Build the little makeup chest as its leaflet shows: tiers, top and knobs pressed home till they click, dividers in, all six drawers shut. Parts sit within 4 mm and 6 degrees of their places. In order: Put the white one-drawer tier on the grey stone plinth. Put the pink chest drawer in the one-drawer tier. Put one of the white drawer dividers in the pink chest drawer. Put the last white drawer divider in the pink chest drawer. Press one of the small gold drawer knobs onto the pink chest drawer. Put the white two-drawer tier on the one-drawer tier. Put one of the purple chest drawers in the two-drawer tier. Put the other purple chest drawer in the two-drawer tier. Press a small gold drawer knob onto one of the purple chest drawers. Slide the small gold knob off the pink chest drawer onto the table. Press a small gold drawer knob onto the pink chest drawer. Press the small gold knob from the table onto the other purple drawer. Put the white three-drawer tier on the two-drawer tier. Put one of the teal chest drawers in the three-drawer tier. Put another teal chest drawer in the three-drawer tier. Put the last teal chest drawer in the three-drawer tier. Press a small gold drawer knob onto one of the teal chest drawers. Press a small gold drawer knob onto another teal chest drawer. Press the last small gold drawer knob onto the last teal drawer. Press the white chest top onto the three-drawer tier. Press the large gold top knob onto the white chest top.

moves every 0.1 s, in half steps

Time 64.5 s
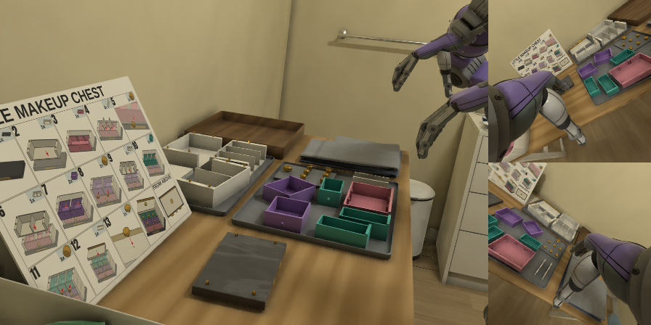C519 R611542538500600500404500528096t515488623i521606624m504606625r487607622e656532592 L591551433500600500596500472096t515512623i521394624m504394625r487393622e639557381

hold
B504500500
B514498500
B527496500
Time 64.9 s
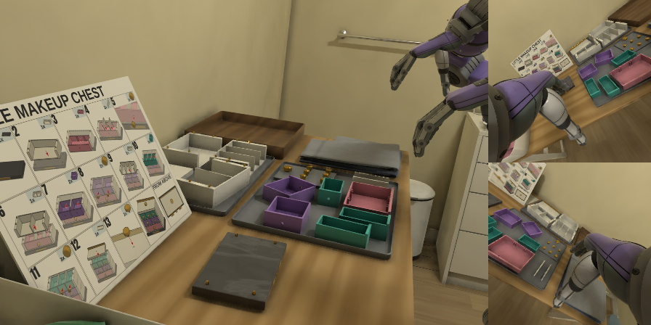C519 R608542539499600500404499528096t515488623i521606624m504606625r487607622e654532593 L589551434500600500596500472096t515512623i521394624m504394625r487393622e637557382

B540495500
B550494500
B557493500
B562492500
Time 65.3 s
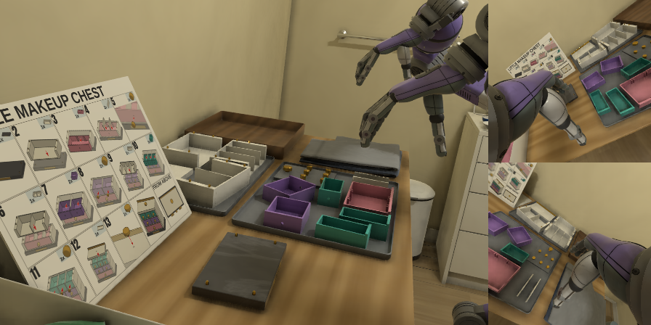C519 R587542548500600500404500528096t515488623i521606624m504606625r487607622e635532602 L568551444500600500596500472096t515512623i521394624m504394625r487393622e618557390

B562492500
B561492500
B553493500
B544494500
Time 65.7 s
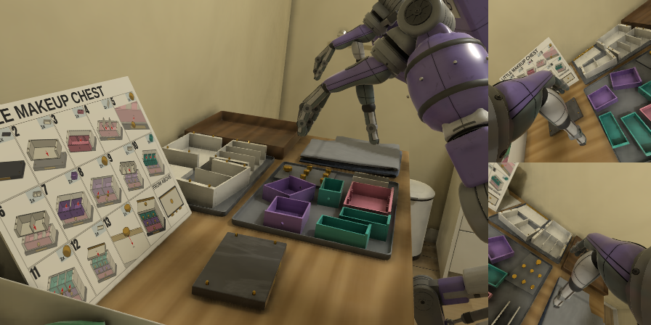C519 R563543559500600500404500528096t515488623i521606624m504606625r487607622e611532612 L544551454500600500596500472096t515512623i521394624m504394625r487393622e594557401

B533496501
B521497501
hold
hold
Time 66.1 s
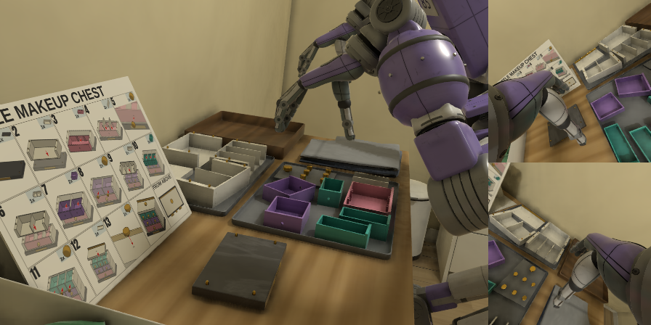C519 R556543562500600500404500528096t515488623i521606624m504606625r487607622e602532616 L537551457500600500596500472096t515512623i521394624m504394625r487393622e585557405

hold
hold
hold
hold
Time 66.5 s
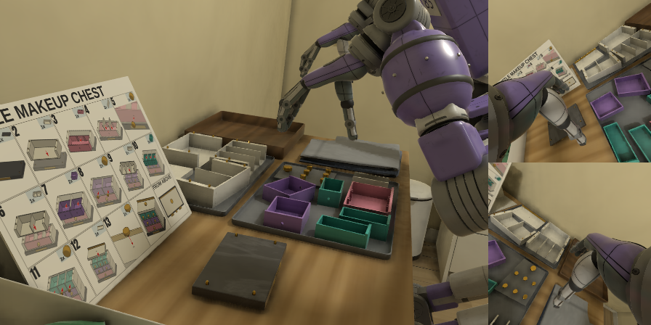C519 R557542561500600500404500528096t515488623i521606624m504606625r487607622e602532616 L538551457500600500596500472096t515512623i521394624m504394625r487393622e586557405

hold
B501500500
B510500500
B526500500
B541500500
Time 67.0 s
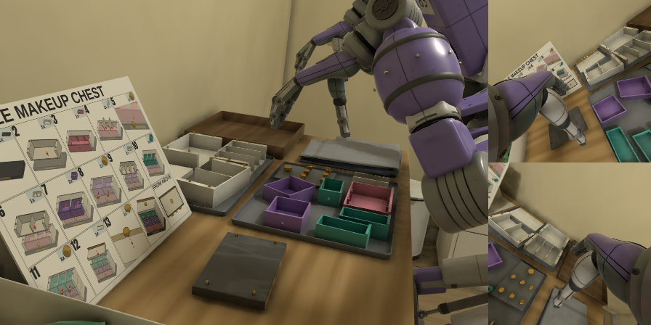C519 R551542563499600500404499528096t515488623i521606624m504606625r487607622e598532617 L532551459499600500596501472096t515512623i521394624m504394625r487393622e581557406

B550500500
B550500500
B544500500
B531500500
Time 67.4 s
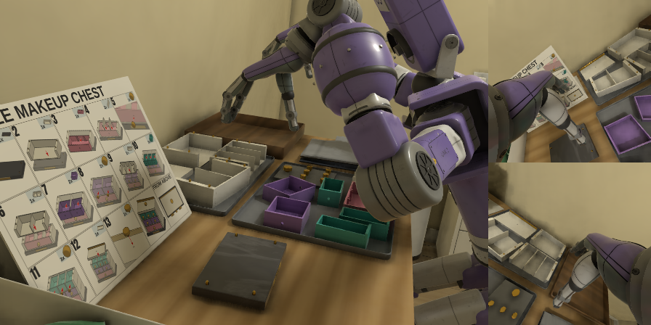C519 R531543569500600500404500528096t515488623i521606624m504606625r487607622e578532623 L512552465500600500596500472096t515512623i521394624m504394625r487393622e561557412

B513500500
hold
hold
hold
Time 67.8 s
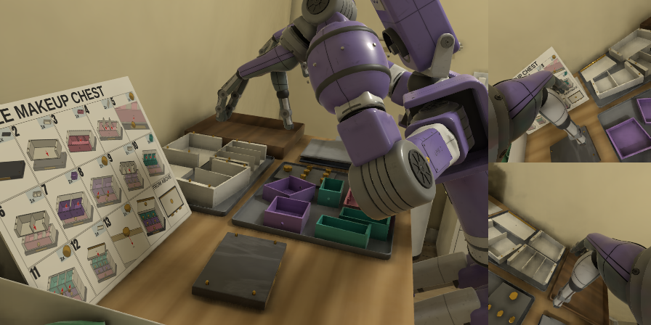C519 R530542569500600500404500528096t515488623i521606624m504606625r487607622e575532624 L511551465500600500596500472096t515512623i521394624m504394625r487393622e558557413

hold
hold
hold
hold
hold
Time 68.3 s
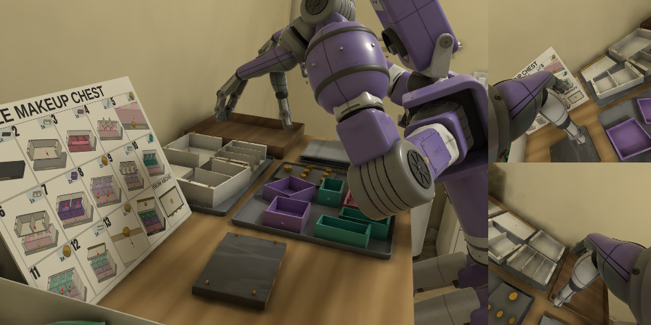C519 R530542570500600500404500528096t515488623i521606624m504606625r487607622e575532624 L511551465500600500596500472096t515512623i521394624m504394625r487393622e558557413

R501504496496500501500
R503506488490500500500e505502505
R504510482484502498500
R505512479478502499500e511504513
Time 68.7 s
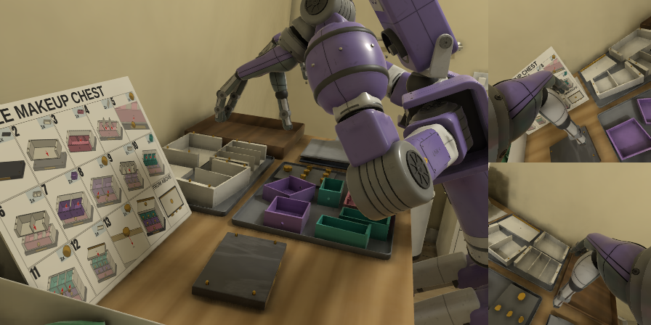C519 R530544566500600492404503529096t515488623i521606624m504606625r487607622e575533625 L511551465500600500596500472096t515512623i521394624m504394625r487393622e558558413

R508514473472502498500e518504519
R514514466464504496500e520506521 Le500500500
R517514461459506492500e520510521
R523512454451508489500e525508524
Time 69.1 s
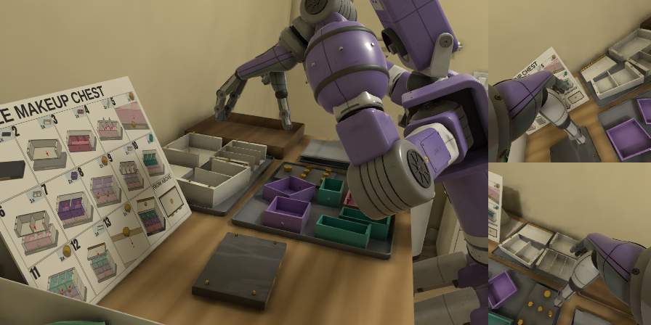C519 R533547558503594465406514530096t515488623i521606624m504606625r487607622e579534629 L511551465500600500596500472096t515512623i521394624m504394625r487393622e558557413

R530512451446510483500e529514527
R536506449441512480500e531516528 Le498502501
R541498448436516473500e534514528
R548490445428520465500e540514530
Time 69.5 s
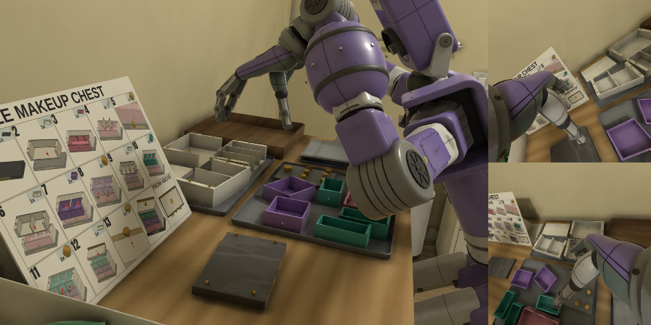C519 R542547545511568427414542527096t515488623i521606624m504606625r487607622e586536634 L511551465500600500596500472096t515512623i521394624m504394625r487393622e558557413

R549482450424524456500e542520530
R548470454421526449500e545520529
R546458461419528440500e547518527
R540448470417528434500e547518527
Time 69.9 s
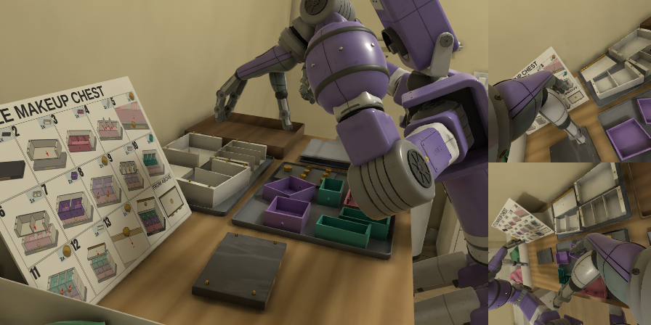C519 R552537534508511401442582504096t515488623i521606624m504606625r487607622e595540640 L511551465500600500596500472096t515512623i521394624m504394625r487393622e558557413

R530434478414528429500e546516523
R512422491411526424500e541514520
R495412505409522422500e535512516
R476404523405522421500
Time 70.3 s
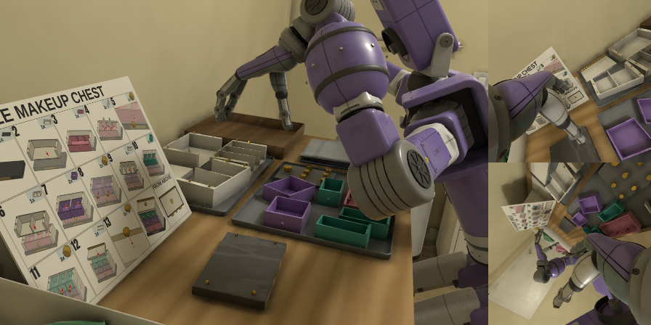C519 R552518534478451416489587452096t515488623i521606624m504606625r487607622e604543644 L511551465500600500596500472096t515512623i521394624m504394625r487393622e558557413

R454404541405522421500e519508508
R432412556407524423500
R417432567416524427500
R409454573422524431500e492504498
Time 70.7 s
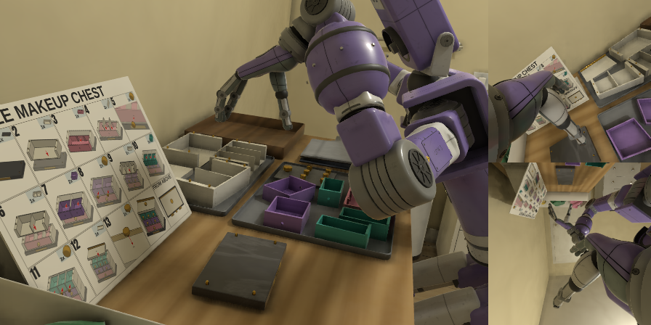C519 R536500548433435464513538408096t515488623i521606624m504606625r487607622e606543645 L511551465500600500596500472096t515512623i521394624m504394625r487393622e558557413

R406478577427528432500
R406502579434530429500e486498497
R413524572442528431500
R421544566448528431500e481498494
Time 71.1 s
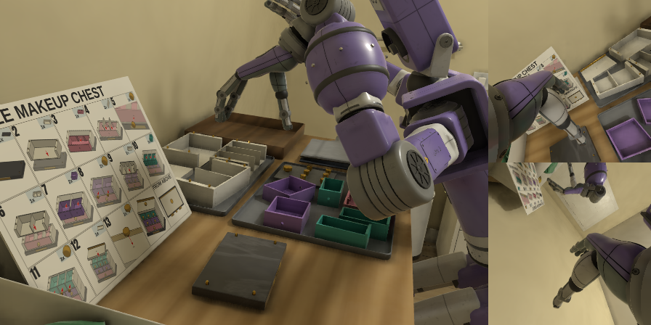C519 R515503566405470506498488401096t515488623i521606624m504606625r487607622e604543644 L511551465500600500596500472096t515512623i521394624m504394625r487393622e558558413

R436558555456526432500
R450574546462524432500e481494492
R464580539467522431500
R481586528471520432500e483496494
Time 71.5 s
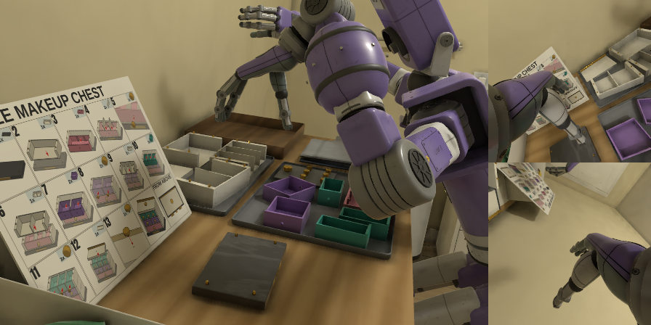C519 R506521576406524523470469410096t515488623i521606624m504606625r487607622e600541643 L511551465500600500596500472096t515512623i521394624m504394625r487393622e558557413

R495586519476518433500
R510584510482514436500
R521576505485510441500
R531568501486508443500e487498493
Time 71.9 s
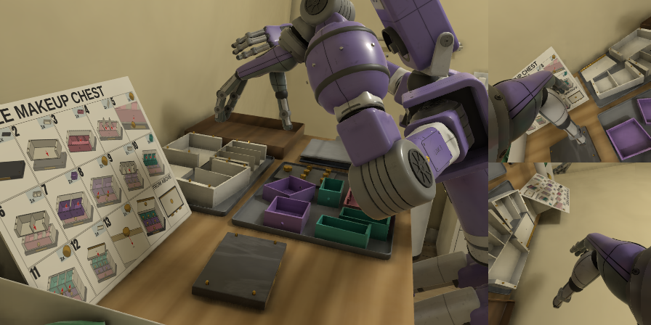C519 R509540578429566526448476418096t515488623i521606624m504606625r487607622e598540642 L511551465500600500596500472096t515512623i521394624m504394625r487393622e558557413

R533558497489506448500
R536548496492504453500
R538542494493502457500
R538534494494500462500
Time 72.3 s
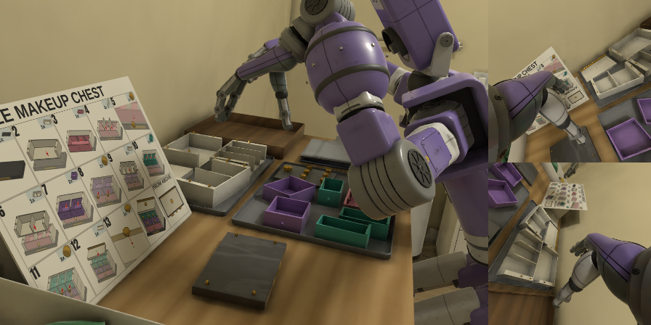C519 R518551577455586522441490420096t515488623i521606624m504606625r487607622e595539640 L511551465500600500596500472096t515512623i521394624m504394625r487393622e558557413

R534526496497500469500
R528518494498500475500
R522514495498500481500
R515508497499500487500
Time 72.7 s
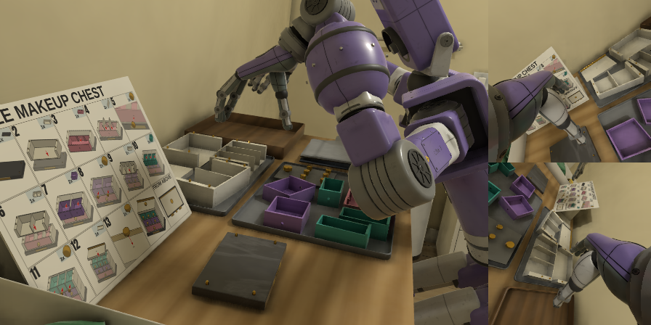C519 R525555576470593521440499420096t515488623i521606624m504606625r487607622e594539640 L511551465500600500596500472096t515512623i521394624m504394625r487393622e558557413

R508504500500500492500
R504502501
hold
hold
hold
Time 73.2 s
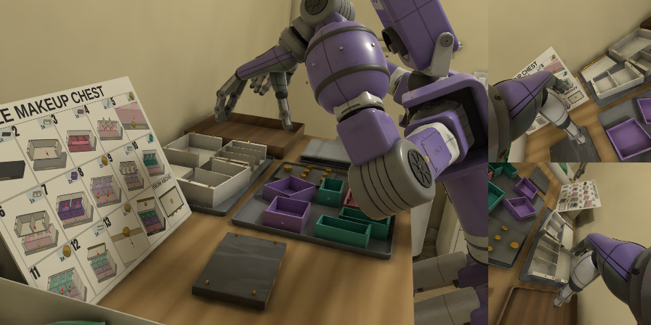C519 R525556576473594521440500420096t515488623i521606624m504606625r487607622e594539640 L511551465500600500596500472096t515512623i521394624m504394625r487393622e558557413

R496502501500498500500t500505501i500495501m500494500r500494500 L497502512500506500500t500495501i500505501m500506500r500506500
R489504502t500511501i500489501m500489500r500489500 L493504523498514501500t500489501i500511501m500511500r500511500e486502509
R485508505499496498500t500511501i500488501m500488500r500488500 L488506536497520503500t500489501i500512501m500512500r500512500e481498512
R480510506499494498500t500513500i500488500m500488500r500488500 L484506543497524503500t500487500i500512500m500512500r500512500e478498513
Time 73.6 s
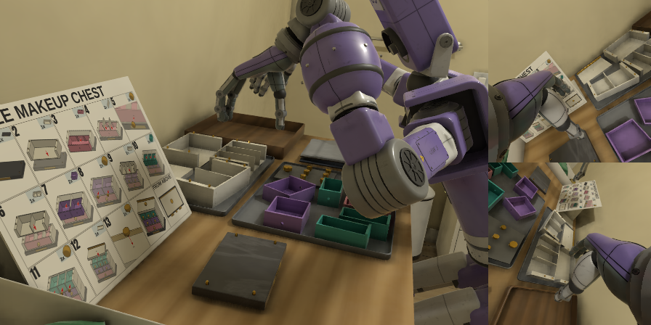C519 R524557577473594520441500419083t515498624i521595626m504596625r488596622e593540639 L509552469499600499593501463083t515502624i521405626m504404625r488403622e556557414

R478508505t500512500i500489500m500488500r500488500 L481508547498528501500t500488500i500511500m500512500r500512500e476498517
R480508506500496500500t500512500i500489500m500488500r500488500 L481508547500528502500t500488500i500511500m500512500r500512500
R480512506499494498500t500513500i500489500m500488500r500488500 L482510549499528504500t500487500i500511500m500512500r500512500
R478512507499494498500t500511500i500489500m500488500r500489500 L482510549497526503500t500489500i500511500m500511500r500511500
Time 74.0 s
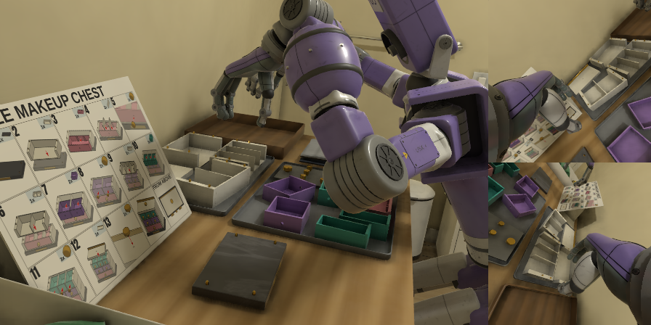C519 R519559578474595518445500417054t515512624i521581626m504581625r488581622e591542639 L505554480497600498584501445054t515488624i521419626m504419625r488419622e549558419

R478510505498496500500t500503500i500498500m500499500r500495500 L483510547497526503500t500497500i500502500m500501500r500505500
R481510504498496500500t501516497i500491498m500496499r500496500 L483510547497528503500t501484497i500509498m500505499r500504500
R480510506500494500500t500501500i500497500m500498500 L485512548497528503500t500499500i500503500m500503500
R480508506500494498500t500507499i500494499m500496499 L485510548497526503500t500493499i500506499m500504499
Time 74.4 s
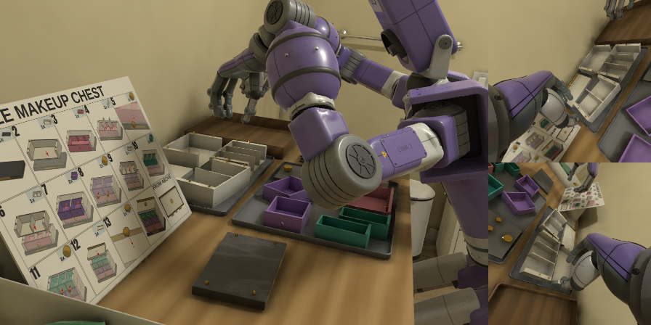C519 R515561579474595516448500415033t516525623i521572625m504575625r488574622e589544638 L502556490494600496571501429033t516475623i521428625m504426625r488425622e542561426

R480508506499496498500t501518496i500488498m500492499e491500494 L485510548497528503500t501482496i500512498m500508499
R480510506499496498500t500497500i500502500m500499500 L485508548497528503500t500503500i500498500m500500501
R480512506500496500500t499492501 L484508550499528504500m500498501
R480512506500496500500 L482508549498526501500
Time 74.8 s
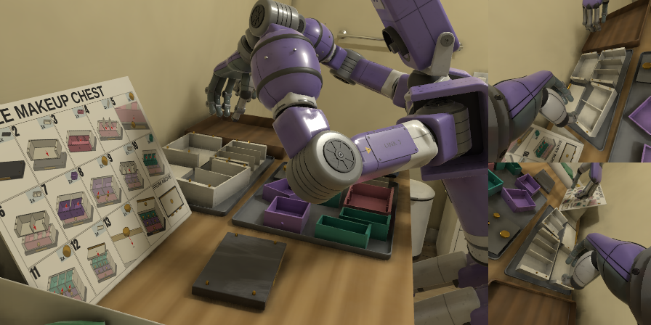C519 R511563580475596515451500413030t515526623i521571625m504572625r488574622e586544636 L499558500491599495555501416031t516474623i521429625m504428625r488426622e537562434

R478510507498494500500 L480508549497526503500m500499500
R478510505499494498500 L480512549499526504500t500502501
R476512505499494498500 L479516548499526504500
R474514504 L475518548497528503500
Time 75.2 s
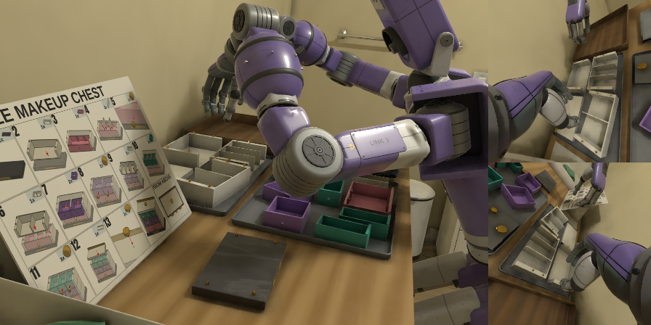C519 R506566581475596513455500411037t515521624i521573625m504573625r488574622e583546635 L494560511488599496537501407039t515480624i521427625m504427625r488426622e532563443

R474516506499496498500 L473518545499526504500
R472518508499494498500 L473522547499526504500
R470520507500494498500 L471524545499526504500
R468520507500494498500 L469524544500526502500
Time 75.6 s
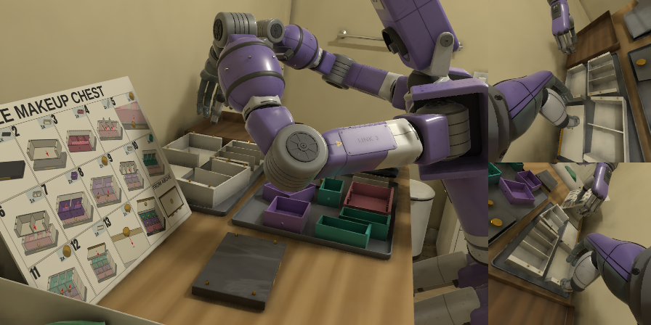C519 R500569583477597511458500409037t515521624i521573625m504573625r488574622e579548632 L488565521485599497518500402039t515480625i521427625m504427625r488426622e528564452

R467522509499494498500 L467528546501526502500
R466522506499494498500 L465530545501526504500
R466520506500494498500e478502481 L463530547501526504500
R465520508500494498500 L462528549501524504500
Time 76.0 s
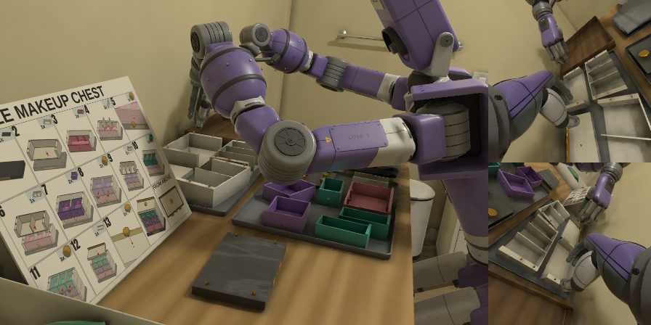C519 R493574584478597509462500407037t515521624i521573625m504573625r488574622e574550627 L481571531483599501499501400039t515480625i521427625m504427625r488426622e525565462

R465520508498494500500 L464528549499526504500
R466520506498494500500 L464526547499526504500
R468522507500494498500 L464528547501526504500
R470520505500494498500 L467528546501524504500
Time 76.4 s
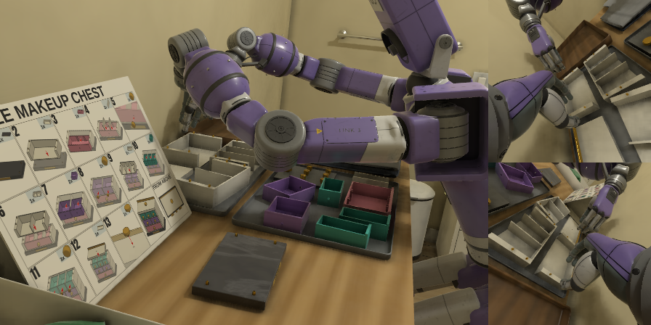C519 R485578586479598507467500406037t515521624i521573625m504573625r488574622e569551622 L473577541482598504479501402039t515480625i521427625m504427625r488426622e523563475

R476516505499496498500 L473522535501518504500
R483512504 L482514523499512504500
L491506510500506502500
R498502501
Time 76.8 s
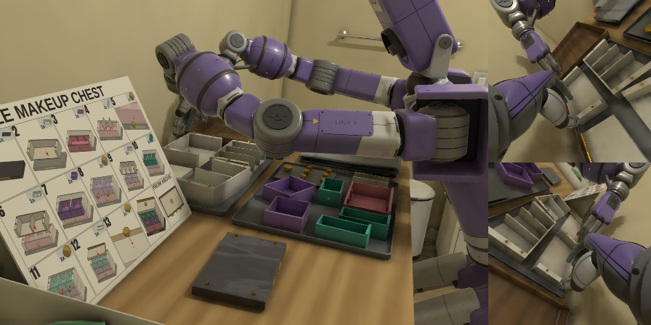C519 R482581587480598506469500405037t515521624i521573625m504573625r488574622e565551618 L469581547480598506469500405039t515480625i521427625m504427625r488426622e523560484

hold
hold
R500508500500498500500 L500510500
R498518501 L498520501
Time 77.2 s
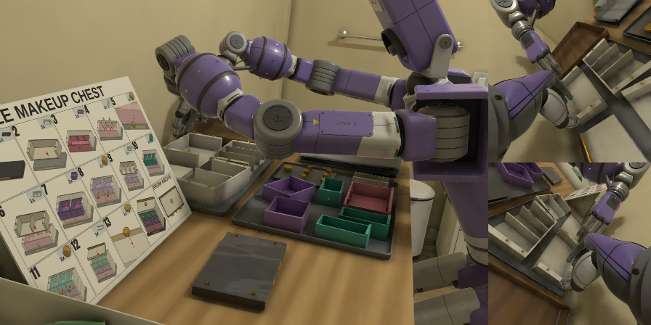C519 R482582587480598506469500405037t515521624i521573625m504573625r488574622e565552618 L469582547480598507469500405039t515480625i521427625m504427625r488426622e523560483

R498528501 L498530501
R500532502 L498534501
R501534502502498500500 L498536500
R500532502e503510503 L500534500
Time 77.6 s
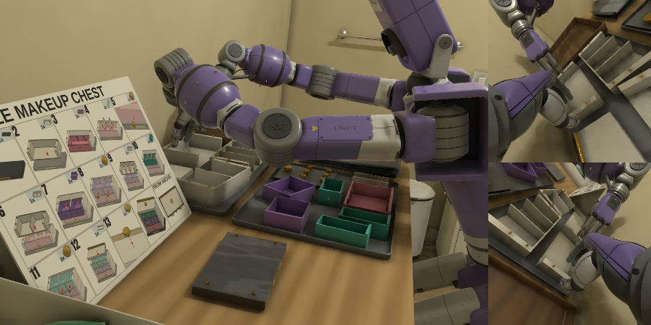C519 R481589587480598507470500404037t515521624i521573625m504573625r488574622e566555618 L468589547480598506470500405039t515480625i521427625m504427625r488426622e523564483

R500530500 L500528500
R502526500 L500524500
R502524500 L500522500
R500520500 L500522500
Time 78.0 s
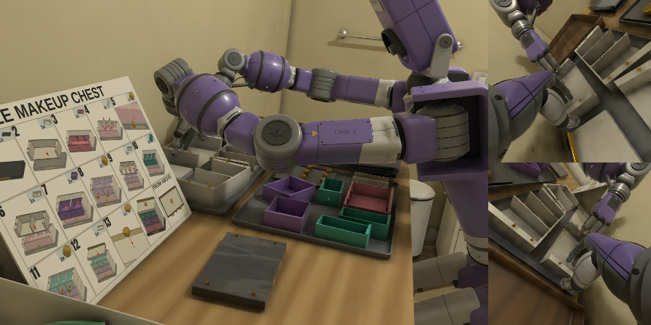C519 R481595587480598507470500405037t515521624i521573625m504573625r488574622e566558619 L468594547480598506469500405039t515480625i521427625m504427625r488426622e524568482

R500520500 L500522500
R500520500 L498520500
R500516500 L498514500
R498510500 L500510500
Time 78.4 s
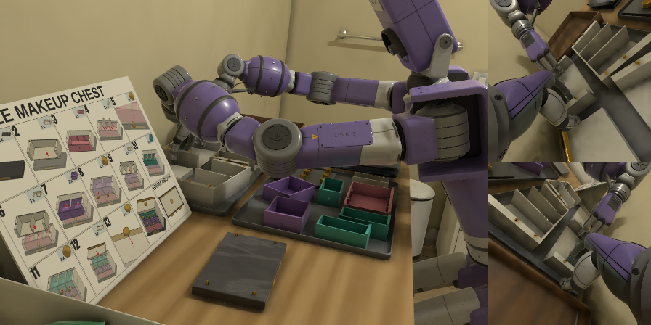C519 R481598587480598507470500404037t515521624i521573625m504573625r488574622e567560619 L468598547480598507470500405039t515480625i521427625m504427625r488426622e524570482

hold
hold
hold
Rt500505500i500496500m500496500r500495500 Lt500494500i500504501m500505500r500505500
hold
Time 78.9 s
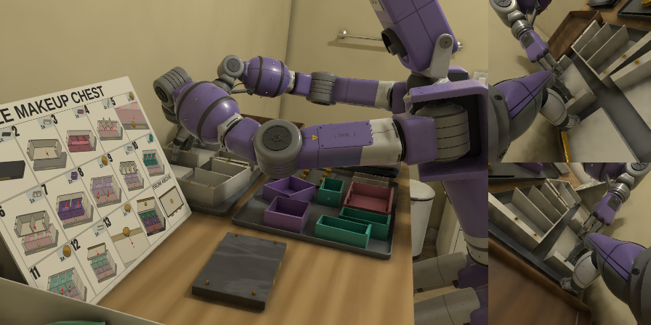C519 R481599587480598507470500404033t515523624i521572625m504571625r488571622e566560619 L468598547480598507470500405034t515477625i521428626m504429626r488429622e524570482

Rm500496500r500495500 Lt500494500i500505500m500505500r500505500
Rt500503500i500496500m500496500r500495500 Lt500495500i500507500m500505500r500505500
Rt500503500m500496500r500495500 Lt500495500i500507500m500505500r500505500
Ri500496500m500496500r500495500 Lt500495500i500506500m500505500r500505500
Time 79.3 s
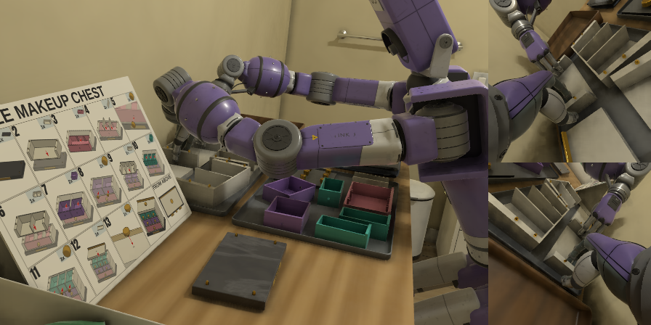C519 R481599587480598507470500404024t515527624i521567625m504566625r488565622e566560619 L468598547480598507470500405020t515471625i521436626m504436626r488435622e524570482

Rt500503500i500496500m500496500r500495500 Lt500495500i500507500m500506500r500505500
Rt500503500i500496500m500496500r500495500 Lt499495500i500507500m500505500r500505500
Rt500503500i500496500m500496500r500495500 Lt499495500i500507500m500506500r500505500
Rt500503500i500496500m500496500r500495500 Lt500495500i500502499m500506500r500505500
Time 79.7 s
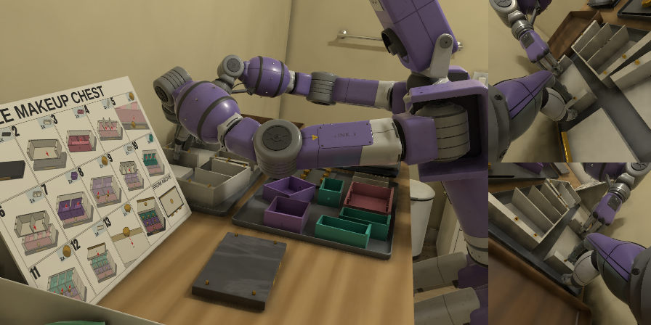C519 R481599587480598507470500404016t515530624i521562625m504561625r487560622e566560619 L468598547480598507469500405010t515466625i521442627m504441626r488441622e524570482

Rt500504500i500496500m500496500r500499500 Lt500498499i500504498m500501499r500506500
Rt500504500i500496500m500495500 Lt502484494i499512496m500504497r500507499
Rt500504500i500496500m500501500 Lt504470486i499520492m500508495r501505498
Rt500504500i500501500 Lt505460478i498525488m501512494r501508497
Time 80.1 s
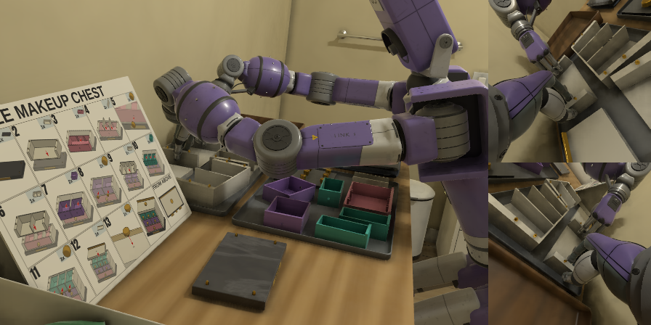C519 R481599587480598507471500404010t515534624i521559626m504560626r487560622e566560618 L468598547480598507469500405006t516464624i523444626m504443625r488443622e524570482

Rt500502501i500501500 Lt505462479
Rt501513496i500491497m500494498r500497499 Lt504462479r501507497
Rt503526488i499481493m500489496r501494498
Rt505536480i498475489m501486494r501492497 Lr501508497
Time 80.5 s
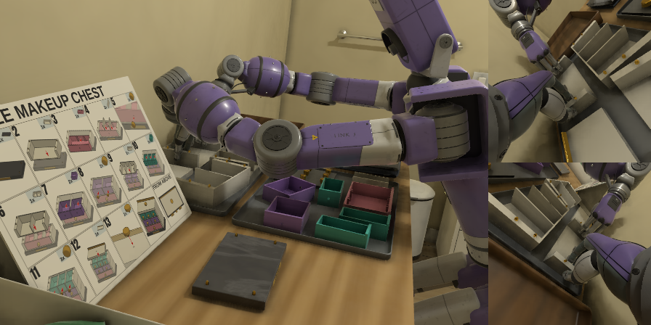C519 R481599587480598507471500404006t515537624i521558625m504559625r488559622e566560619 L468598547480598507469500405006t516464624i522443626m505443625r488443622e524570482

Ri498477489
Ri498477489
hold
hold
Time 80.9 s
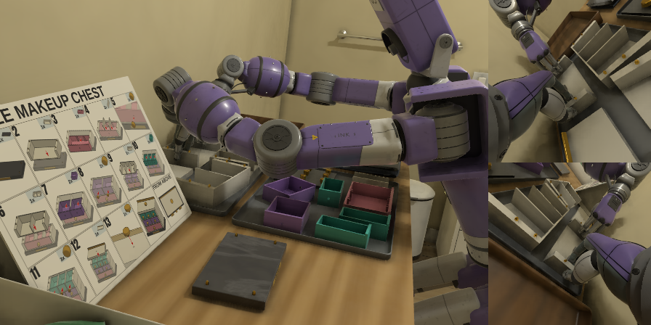C519 R481599587480598506471500404006t515537624i520558625m505558625r488558622e566560618 L468598547480598507469500405006t516464624i522444626m505443625r487443622e524570482

R500496500 L500496500
R500490500 L500492500
R500484500 L500484500
R500480500 L500480500
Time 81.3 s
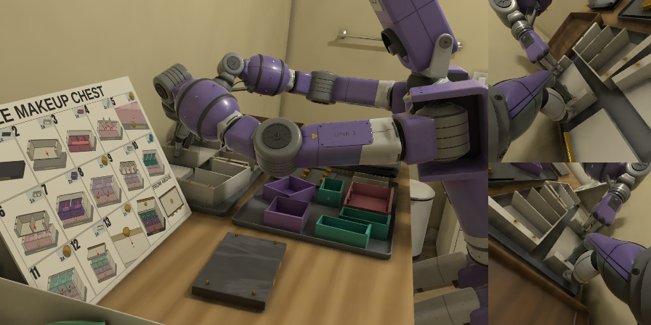C519 R481597587480598506471500404006t515537624i520558625m505558625r488558622e566559618 L468596547480598507469500405006t516464624i522444626m505443625r487443622e524569482

R500478502 L500478500
R500478502 L502478500
R501476502 L502474500
R501472502 L500472498
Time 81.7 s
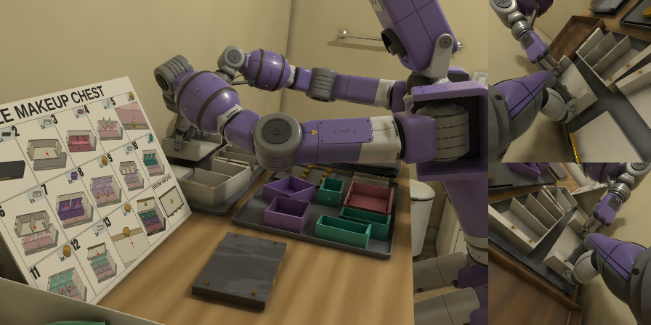C519 R481592587480598506471500404006t515537624i520558625m505558625r488558622e566557618 L468591547480598507469500405006t516464624i522444626m505443625r487443622e524567483

R500464502 L500466498i497525488r501509496
R500460500 L502462499
R506460499e503474503 L507462497
R513464497 L511464496
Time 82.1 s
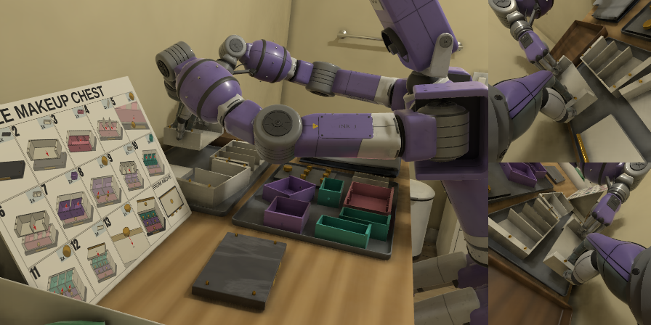C519 R482583587480598506471500404006t515537624i520558625m505558625r488558622e566553618 L469583547480598507469500405006t516464624i522443626m505443625r487444622e523563483

R520468494 L518466494m500510496
R526472494 L524472493
R524476493 L522478493
R517484496 L515484495
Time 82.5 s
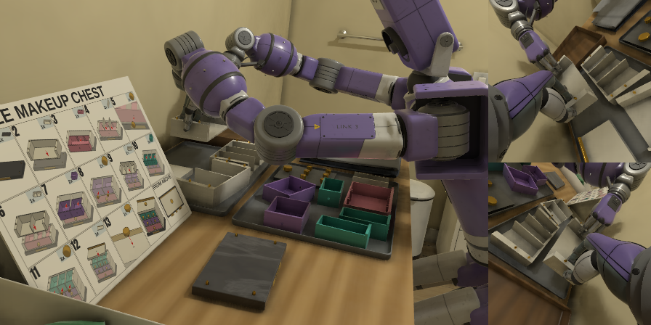C519 R487578586480598507471501404006t515537624i520558625m505558625r488558622e569551621 L474578546480598507469500405006t515464624i522444626m505443625r487444622e523562480

hold
R502498500 L502498499
hold
hold
B499500500
